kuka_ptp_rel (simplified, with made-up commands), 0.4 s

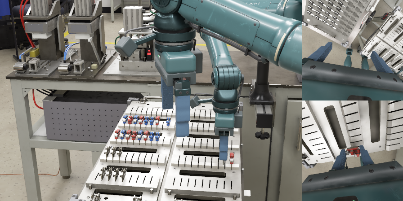R joints 89 45 -117 126 -108 68 104, 326 -162 852, 0 0 -100, -32 -95 0, 39. L joints 100 31 -81 77 -84 106 -133, 530 174 1118, 0 0 -100, 0 -100 0, 110. Torso joints 414. Base. Camera 681 889 1432, -14 -92 -37, -99 16 -2

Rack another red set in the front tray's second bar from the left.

R: PTP_REL {A1 -0.72, A2 0.76, A3 -0.69, A4 0.64, A5 -1.50, A6 -0.40, A7 0.38}
R: GRIP(0.2)
